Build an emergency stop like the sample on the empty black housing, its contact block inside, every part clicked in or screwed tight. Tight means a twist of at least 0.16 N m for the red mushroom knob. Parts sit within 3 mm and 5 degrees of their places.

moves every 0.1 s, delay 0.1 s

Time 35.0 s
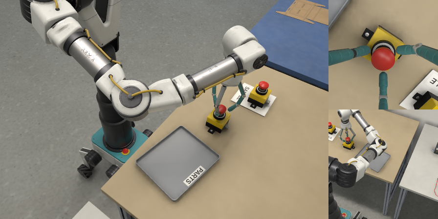C548 R557684418500600499538501593050t500469699i527516699m472516699e481626374

R500499501500423500500
R500499502500422501500
R500499501500422501500
R500499501500422501500
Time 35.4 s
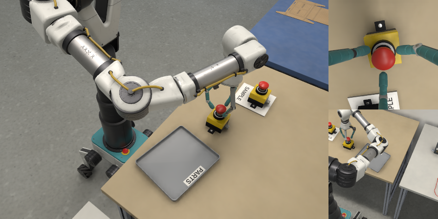C548 R557684418500600499456500590050t500469699i527516699m472516699e482621372

R500499501500422500500
R499499501500422500500
R500499502501422500500
R499499502500422501500
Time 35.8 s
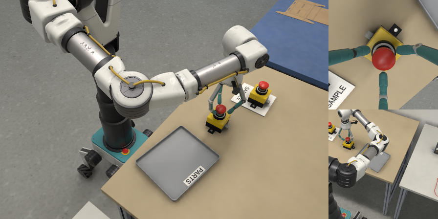C548 R557684418500600499404500527050t500469699i527516699m472516699e482617371

R500499502500422501500
R500498501500422500500
R500499501501422500500e499494497
R500499501501422500500
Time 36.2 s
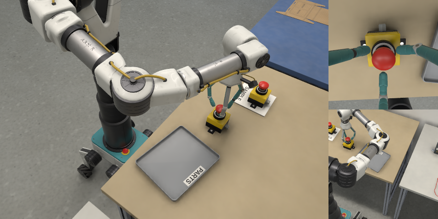C548 R557684418500600499416500446050t500469699i527516699m472516699e482613370

R499499501500422500500
R499499502500422500500
R499499502500422500500
R500499501500422501500
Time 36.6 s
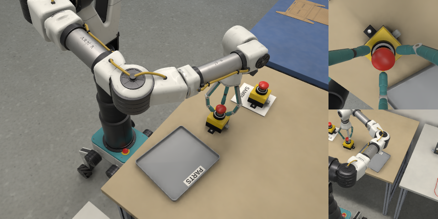C548 R557684418500600500496500400050t500469699i527516699m472516699e483611369

R500499501500422501500
R500499501500422500500
R500499502500422500500
R499499501500422500500
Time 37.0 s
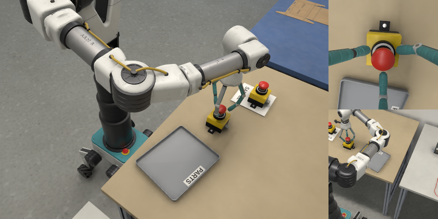C548 R557684418500600500564500423050t500469699i527516699m472516699e483608369

R500499501500422501500
R500499501500427501500t500504500i497498500m503498500
R500499501500438501500t500505500i496498500m504498500
R500499501500454500500t500505500i496498500
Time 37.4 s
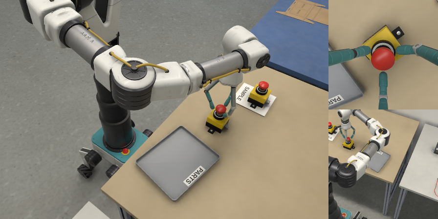C548 R557684418500600499600500500042t500473699i524514699m475514699e483605368

R499499502500473500500t500505500i496498500m503498500
Ri497498500m503498500
Rt500499500m503498500
Rt500504499i496497499m504498499
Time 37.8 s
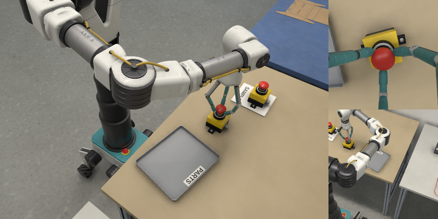C548 R557684418500600500599500516037t500475700i521513699m478513699e483605368

Rt500516495i482489494m517490494
R500499501500501500500t500527490i469482486m531482487
R500499501500519500500t500530489i464479483m535480484
R500499501500542500500
R500499501500563500500e499509501
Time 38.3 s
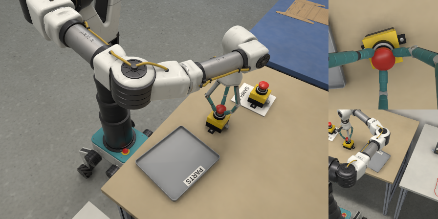C548 R557684418500600500600500492032t500478698i519512699m480512698e483605368

R500499501500574500500
R500499501500578500500i464479483
R500499501500579500500
R500499501500580500500
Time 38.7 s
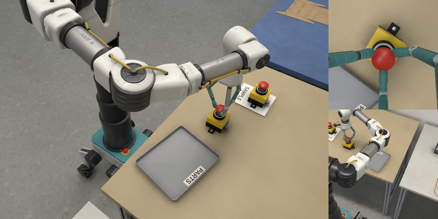C548 R557684418500600500569500428032t500478698i519512699m480512698e483608369

R500499501499580500500
R500499501499580500500
R500499501499579500500
R500499501500579500500
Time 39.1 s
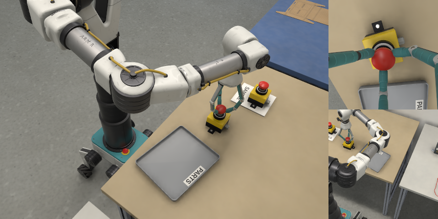C548 R557684418500600500490500400032t500478698i519512699m480512698e483610369

R500499501500579500500e498512502
R500499501499579500500
R500499501499580500500
R500499501499580500500
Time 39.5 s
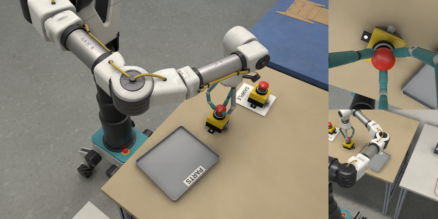C548 R557684418500600500413500451032t500478698i519512699m480512698e482613370

R499499501500580500500
R500499502500579500500
R499499502499579500500
R499499502499579500500e498515505
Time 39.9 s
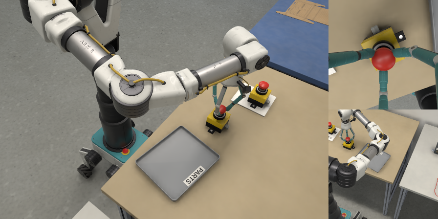C548 R557684417500600500406500535032t500478698i519512699m480512698e482617370

R500499502499579500500
R500499502500579500500
R500499502500579500500
R500499502500580500500
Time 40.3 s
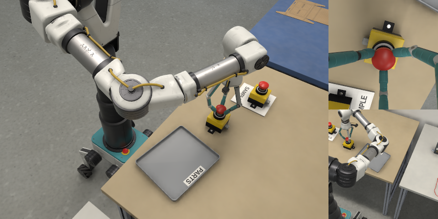C548 R557684417500600500465499594032t500478698i520512699m480512698e481621372

R500499502499580500500
R500499502499580500500
R500499502499578500500t500523492i468483486m530483488
R500499502500564500500t500510497i486493496m513493496
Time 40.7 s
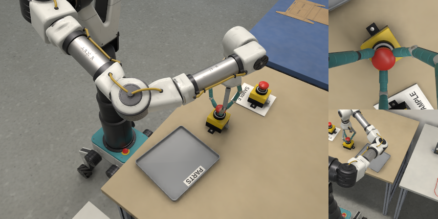C548 R557684417500600500539500592032t500478698i520512699m481512698e481626374

R500499502500546500500t500499500i500500501m499500500
R500499502500526500500i501501500m499501500
Rt500499500i501501500m499501500
R500499502499505500500t500499500i501501499m499501500
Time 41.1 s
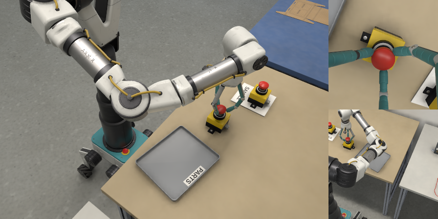C548 R557684418500600500572500569038t500475698i522513699m479513698e480628375

Rt500496500i504503500m496502500
Rt500495500i504503500m495502500
Rt500495501i504502501m496501501
R499499500500491500500m498501501
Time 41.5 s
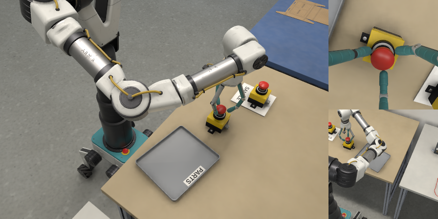C548 R557684418500600500573500569048t500469699i526515699m474515699e481628375

R499499500500469500500m499500501
R499499500500447500500
R500499501500432500500e500489493
R500499501500425500500
